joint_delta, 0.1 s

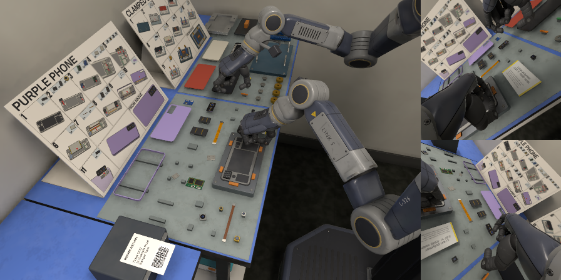R joints 57 44 -66 91 53 -71 -18, 531 -227 68, 0 0 -100, 84 55 0, 26, tips 16 18 106, 17 75 107, 6 44 75, -10 40 66, -21 39 60. L joints -47 17 -2 93 -25 -83 42, 425 -70 20, 0 0 -100, -100 6 0, 4, tips 17 -33 106, 18 -59 108, 6 -45 64, -10 -41 58, -22 -41 52. Torso joints 580. Base. Camera 346 537 636, 23 -67 -71, -95 -30 -3

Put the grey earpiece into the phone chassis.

R500500500500500500500499t500500500i500500500m500500500r499500500l500500500 L500498500497500505502496t500497498i500503499m500500500r500500500l501501500 B500500500
